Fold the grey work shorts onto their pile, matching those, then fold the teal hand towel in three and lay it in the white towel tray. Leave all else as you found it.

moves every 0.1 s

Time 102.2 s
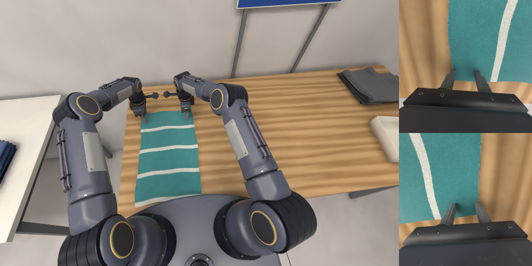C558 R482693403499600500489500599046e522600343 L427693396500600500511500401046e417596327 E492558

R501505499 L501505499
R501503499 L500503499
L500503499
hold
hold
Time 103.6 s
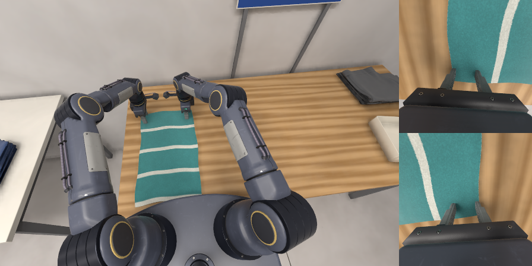C558 R482694403500600500489500599046e521601344 L427693396500600500510500401042e417596328 E492558

R502502495 L501502496
R502502495500500500490 L500502496500500501494
R501503496500500500493 L500502495
R501503495500500500490 L501502495500500500495
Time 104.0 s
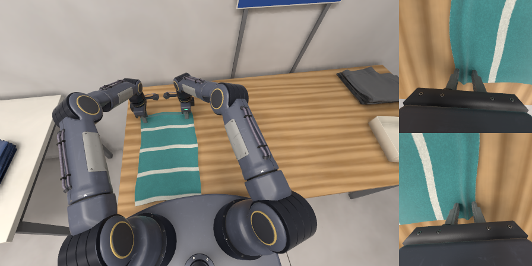C558 R482694402500600500489499599029e522599344 L427693395500600500510500401030e417595328 E492558

R502502496 L501502495
R502502495499500500493 L501502496500500500495
R502503495 L501502495
R501503496500500499496 L501502495499500500494
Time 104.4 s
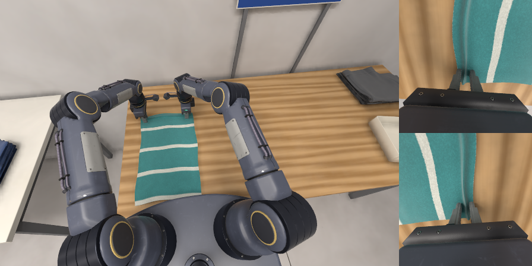C558 R482694401499600500490500599019e522598344 L427693394500600501510501401020e416594327 E492558

R501502495
R501503495500500500495 L500502496500500500496
R502503495 L501502495
R502503495499500500496 L501503495500500500496
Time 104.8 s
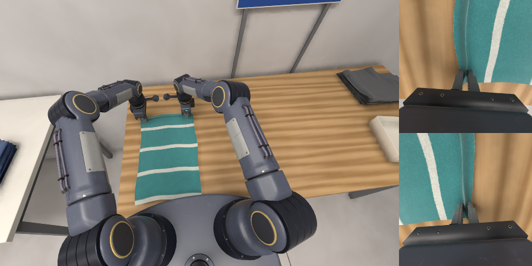C558 R482694400499600501490499599011e522597343 L427693393500600501510501401011e416593327 E492558

R502503495 L501502495
R502503494 L501502494499500500500
hold
R501503495 L500503495
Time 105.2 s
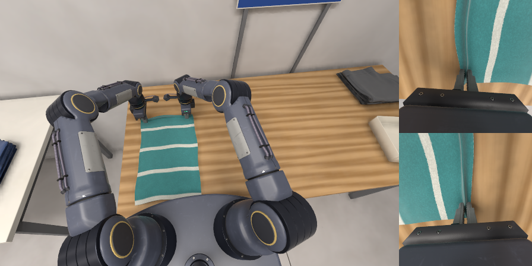C558 R482694399499600501489499599006e523596343 L428694392500600501511501401006e415593326 E492558

hold
L500502497
hold
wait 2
Le505501502
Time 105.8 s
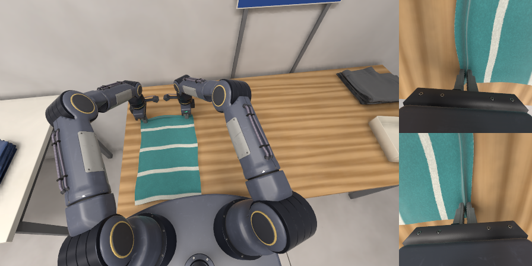C558 R482694399500600501489499599006e523596343 L427694392500600501511501401006e415592326 E492558

R501502497 L501503497e513496504
Le520494506
Le522494506
Le523496506
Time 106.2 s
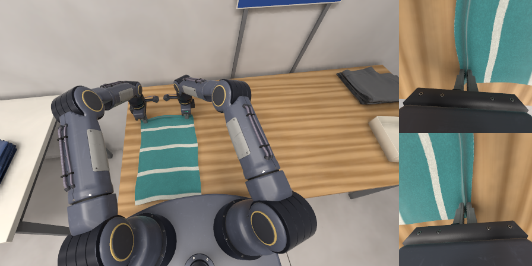C558 R482694399500600500489500599006e523596343 L428694392500600501511501401006e422589328 E492558

Le522498506
Le523499505
Le524500505
Le524502505
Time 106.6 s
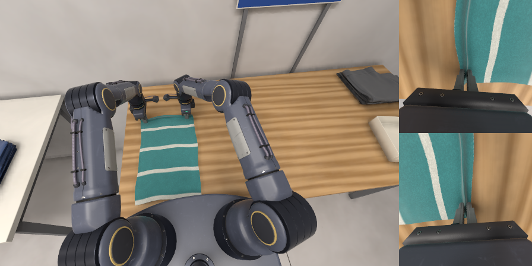C558 R482693399500600500489500599006e523596343 L428693392500600501511501401006e431586329 E492558

L500503497499500500490e524504505
Le523505504
R501501497 L500500497500500500500
R501498497501500500500 L500498497e509499500
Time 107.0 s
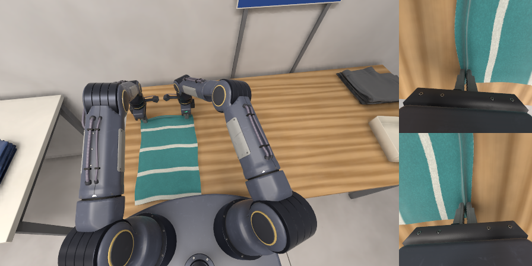C558 R482693399500600500489500599006e523596343 L427693392500600501510501401004e439586330 E492558

R501492496502500500500 L500492496501500500500
R501484495503500500500 L501485495503500501500
R501479493504500500500 L501479494504500501500
R501477491504500500500 L501477491505500501500
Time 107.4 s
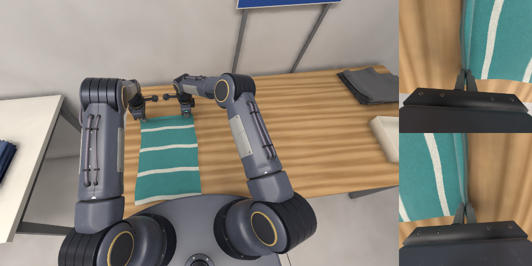C558 R482688397499600505489495599005e524588341 L428688390500600504510504401004e441580328 E492558

R501478490504500500500 L501478490505500501500
R501479489505500501500 L502479489505500501500
R502482487505500501500 L502482488505500500500
R502484486505500500500 L502484487505500500500
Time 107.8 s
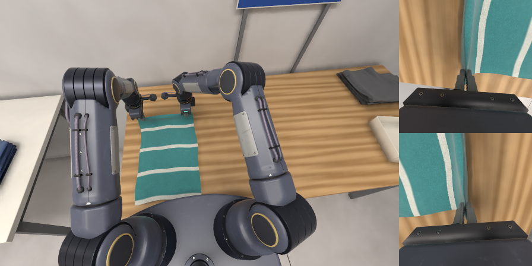C558 R483681393499599511489489599005e526576337 L428681386499599510510510401004e442568322 E492558

R502486485505500500500 L502486485505500501500
R502487483506500501500 L502487482506500501500
R502488479506500501500 L503488479507500501500
R503488476507500500500 L503488477507500501500
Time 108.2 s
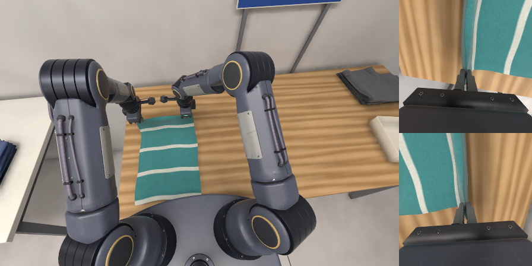C558 R483674385498598520490480597005e526565331 L429675378498598520510520402004e441558315 E492558

R503491476507500501500 L502490477507500501500
R503493476506500501500 L503493476507500501500
R503496477506500501500 L503497476507500501500
R503499477507500500500 L503499477507500501500
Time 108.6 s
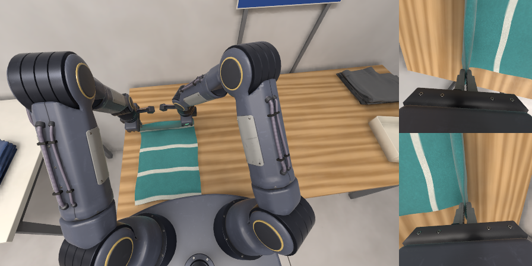C558 R484672376497596529490471595005e522556322 L430672369497595529510530405004e440551308 E492558

R502503478507500500500 L503502479507500500500
R502506478507500500500 L502505478507500500500
R503509478507500501500 L502509478507500501500
R503510479507500501500 L502510479507500501500
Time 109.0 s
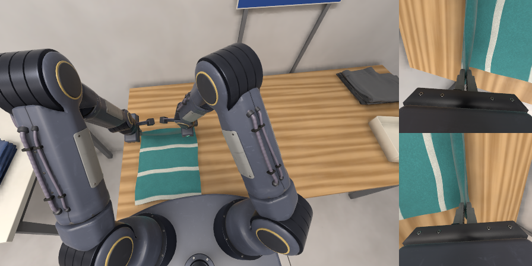C558 R485674367496592539490461592005e509552311 L431674360496592539509539408004e437548305 E492558

R503511479506500501500 L503511480507500501500
R502511481506501500500 L502511482507500501500
R502512485506501500500 L502512485506500501500e487511508
R502514486507500500500 L502514486506500501500e486514511
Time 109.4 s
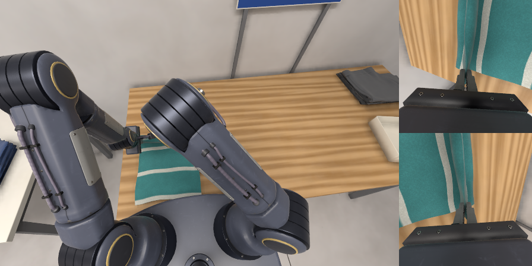C558 R486679359496588547491453588005e488558294 L431679353495588547509547412004e433551307 E492558

R502515487507500501500 L502515488507500501500e489518514
R502517488506500501500 L502518487507500500500
R502517490505500501500 L503517489506500500500
R502516492505500500500 L502516492505500500500
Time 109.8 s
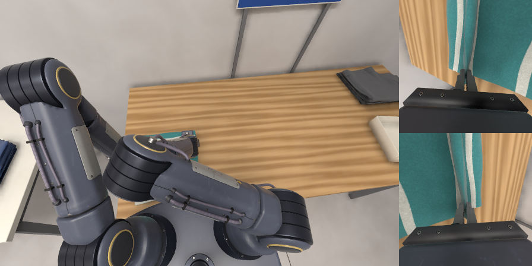C558 R487686354495584554492445583005e472574279 L432686348494584555509555417004e428559314 E492558

R502512494504500500500 L502511495504500501500
R502508497503500500500 L501508496e493513508
R502504498
L501501499501500500500
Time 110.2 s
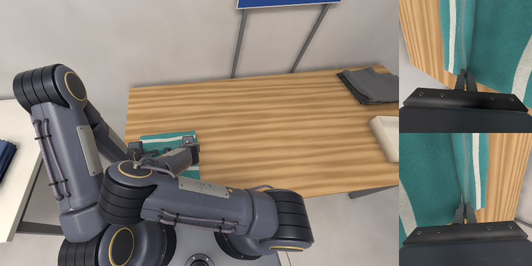C558 R487690353495581558492442581005e467583273 L432690346494582557508558419004e426565318 E492558

L501500500
hold
R500500500500500501497 L500499500500500500509
hold
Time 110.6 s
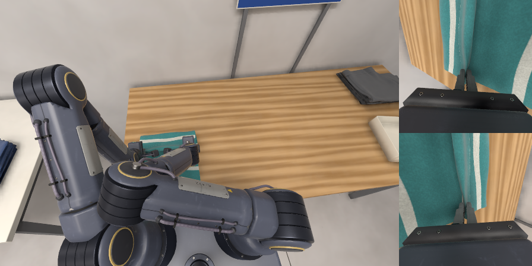C558 R487690353494581558492442581005e467583273 L432690346494581558508558419004e426565318 E492558

R501499500498500500507 L501498500499500500514
R501498500496499500500 L501497500497500500507
R500496501494499500520 L501495500494500500506
R500495500492500499500 L501493500492500499500
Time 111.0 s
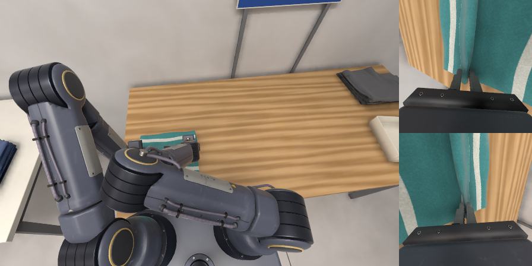C558 R487689353494584553491446584009e471577279 L432689347494584554508554416018e427562316 E492558

R500494500491500499531 L501493500491499499522
R501495499490500499500 L501494500490500499500
R501495498488500499518 L501495499488500499525
R501496498487500499500 L501495498487500499500
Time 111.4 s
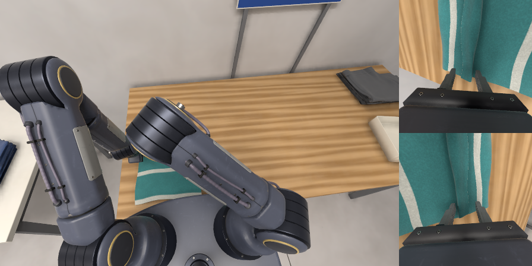C558 R487687353496592540491460591054e487562297 L432687347496591540509541409054e431556312 E492558

R502496499487500499517 L502495498487500499517
R501496499487500499500 L501496498487500498500
R501497498487500499516 L501498497487500498516
R501498497487500499500 L500499497487500499500
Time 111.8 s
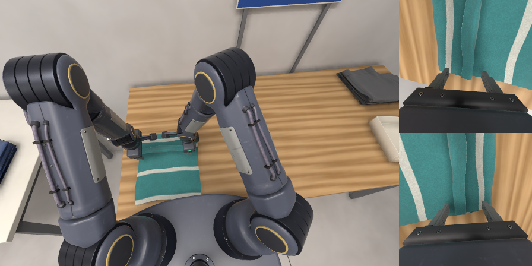C558 R487686353497597522490478597085e514557319 L432686346498598522510522403085e437553310 E492558

R501499496487500499511 L501499497488500499511
R500500496488500499500 L501499496489500499500
R500500496490500499504 L500500496490500499504
R500500497492500500500 L500500497492500499500
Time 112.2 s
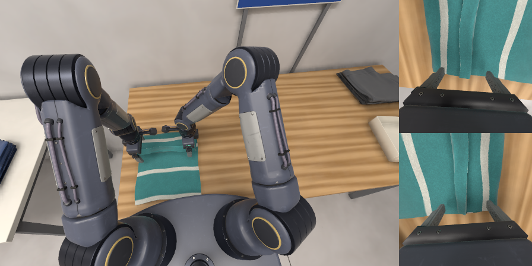C558 R487686352499600506490494599100e527562329 L432686345499600507510507401100e441555312 E492558

R501500497495500500500 L500500498495500500500
hold
L501499499
R500499499500500500500
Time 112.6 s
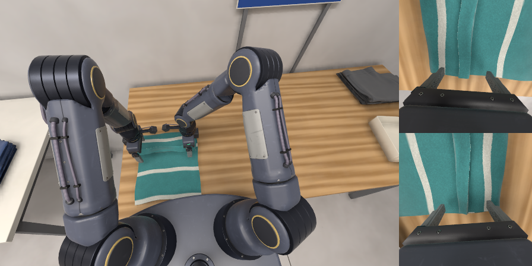C558 R487686351499600500490500599100e529564331 L433686344500600501510501401100e442555313 E492558

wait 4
L500500499
hold
hold
R499501499 L501500499
R497503499 L503502499
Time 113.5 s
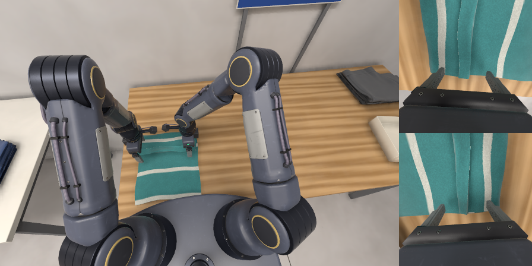C558 R487686351499600500490500599100e529564331 L432686344500600501510501401100e442556313 E492558

R494506498 L507506499
R492508497 L510508499499500500500
R490509497 L511509499
R490510496 L511510499
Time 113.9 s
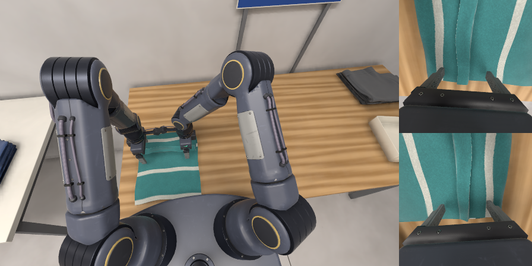C558 R483689350499600500490500599100e525566332 L436689344500600500510500401100e444558315 E492558

R492509495500500499500 L510508498
R494506495 L508505496500499499500
R497502495 L505502495
R500500494 L502501494500500500500
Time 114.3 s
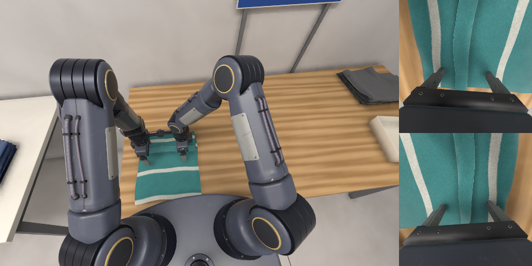C558 R481692349500600500490500599100e521568332 L439692343500600500511500401100e445560317 E492558

R501500493 L502500493
R501499492 L502499491
R501499490 L502499490
R501500489 L501500489
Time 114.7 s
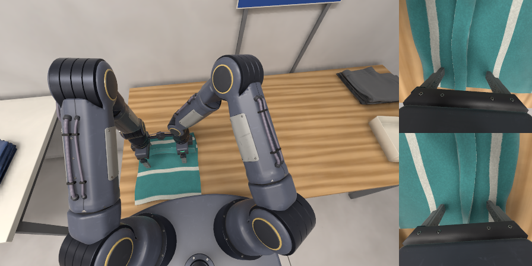C558 R481692345500600500490500599101e520567330 L440692340500600500511500401100e446559316 E492558

R501500488 L501500489
R501499487 L502499488
R501499486 L503499487
R502500486 L502500486
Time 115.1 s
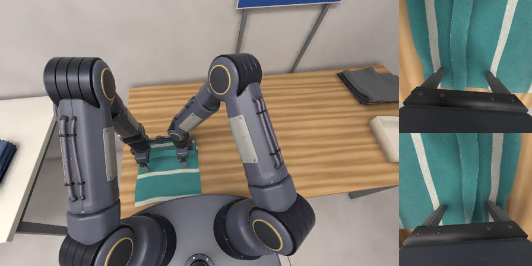C558 R481692340500600500490500599100e518565328 L440692335500600500511500401100e445558315 E492558

R502500486 L502500486
R502500485 L502499485
R502499485 L502499485
R502499485 L502500485
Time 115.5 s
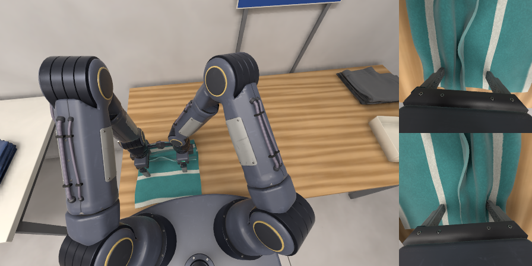C558 R482692335500600500490500599101e516563326 L441692329500600500511500401100e445557314 E492558

R502500486 L502500485
R502500486 L502499486
R502500485 L502499486
R502499486 L502500486
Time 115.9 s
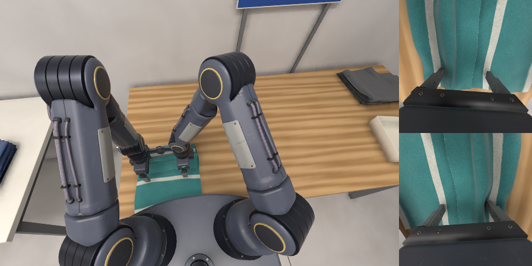C558 R482692330500600500490500599101e513562323 L442692324500600500511500401100e444556313 E492558

R502499486 L502499486
R501498488 L502498487
R501497489 L502497489
R502495490 L501496491
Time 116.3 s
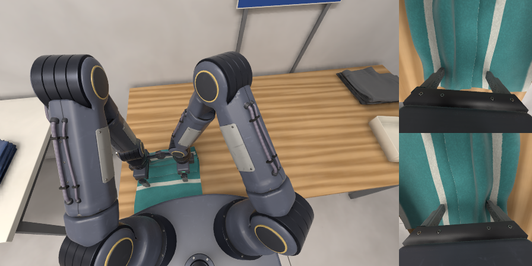C558 R483692324500600500490500599100e510560320 L442692319500600500511500401100e444555313 E492558

R501496492 L501495493
R501497495 L501496495
hold
hold
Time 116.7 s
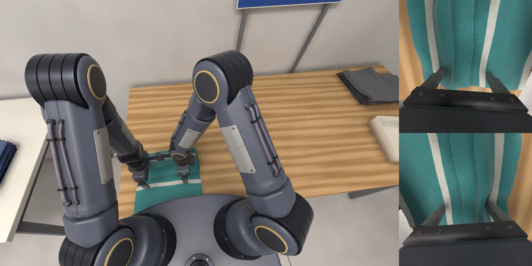C558 R483690322500600500490500599100e510558319 L442690317500600500511500401100e444553311 E492558

hold
hold
R500497499 L500497499
R500494499 L500494499
R501489500 L500489500
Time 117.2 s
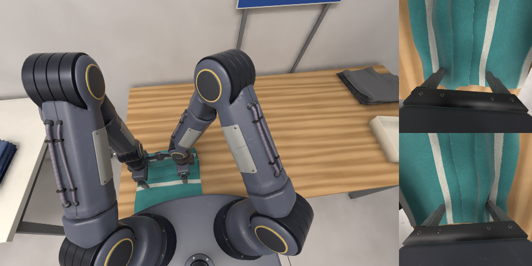C558 R483689322500600500490500599100e511558318 L442689317500600500511500401100e444552310 E492558

R502486501500500500496 L500486501500500500496
R502486502 L500487501
R502489503500499500478 L499490503501500500478
R501494507 L498494507e504497497
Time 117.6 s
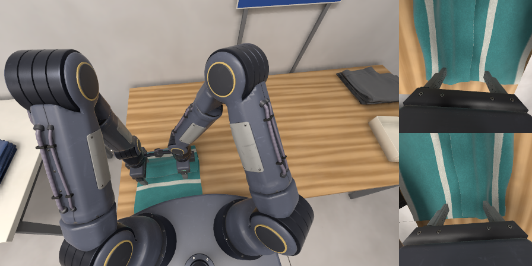C558 R483684324500600500489500599078e516554318 L442684318500600500511500401083e444548306 E492558

R501498512500500500479e511504510 L497497511500500500470e504500501
R501500517 L496500515
R500500520500500500479 L495500519500500500479
R500500523 L495499522
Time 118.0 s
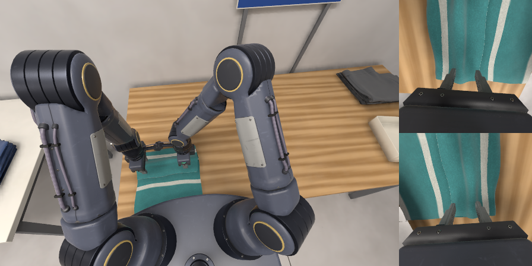C558 R483684331500600500489500599043e521556322 L440684325500600500510500401043e445549307 E492558

R500500523500500500478 L495499522500500500479
R501500524 L495500522
R501500523500500501480 L495500521500500500480
R500500520 L496500519
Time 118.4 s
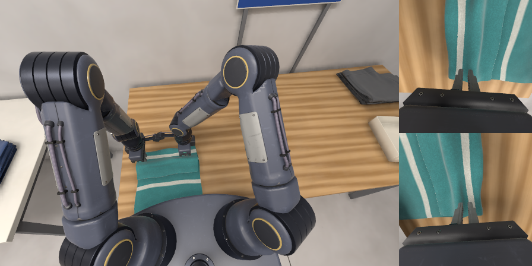C558 R483684342499600499489501599008e525560327 L437684335501600500511500401008e445551309 E492558

R500500516501500500496 L497500515501500500496
R500502511 L498502510
R500505508 L499505507
R500509506 L500509505
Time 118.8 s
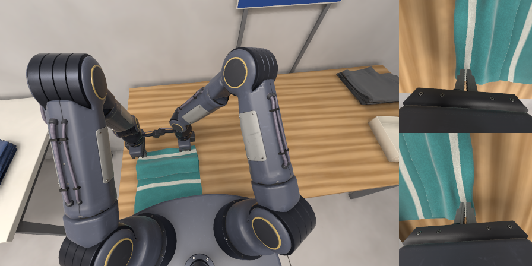C558 R483686346500600500489500599004e526563329 L437686339501600500511500401004e444553311 E492558

R501510503 L500511504
R501508501 L499508502
R500504500 L499504500
R500502499
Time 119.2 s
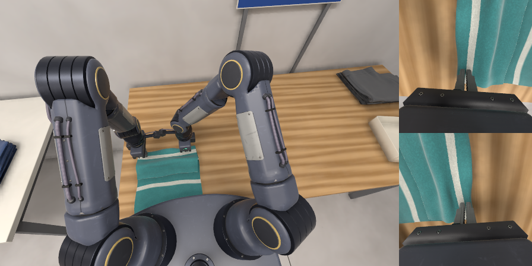C558 R483689347500600500489500599004e524565331 L436689340501600500511500401004e443556314 E492558

L501500499
hold
hold
R501501499 L501501499
R501504499 L500504499
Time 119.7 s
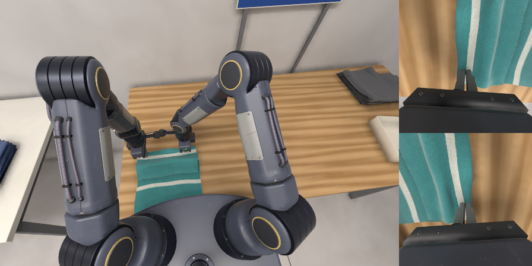C558 R483689347500600500489500599004e524565331 L437689340501600500511500401004e443557314 E492558

R501507500 L500506499
R500507500 L500507500
R500506499 L500506500
L500504499
